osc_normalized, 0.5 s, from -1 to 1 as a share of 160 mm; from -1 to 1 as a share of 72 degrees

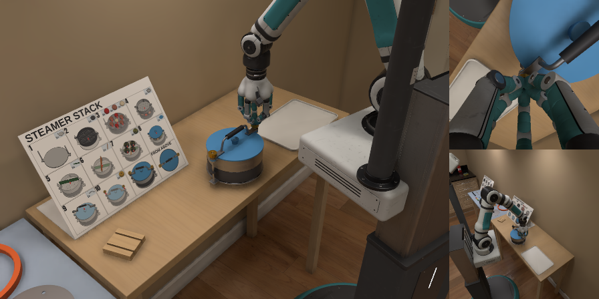R 437 142 1013, 0 0 -100, 100 9 0, 4, tips 0 -10 144, 9 -3 144, 6 8 144, -6 8 144, -9 -3 144. Base. Camera -522 874 1763, 68 -44 -58, -55 -83 -2

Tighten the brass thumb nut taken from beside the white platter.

[-0.001, -0.004, 0.018, -0.005, 0.004, -0.165, 0.86, 0.000, -0.056, 0.026, 0.076, -0.021, 0.043, 0.046, 0.064, 0.043, -0.047, 0.065, 0.044, -0.076, -0.023, 0.043, 0.000, 0.000, 0.000]
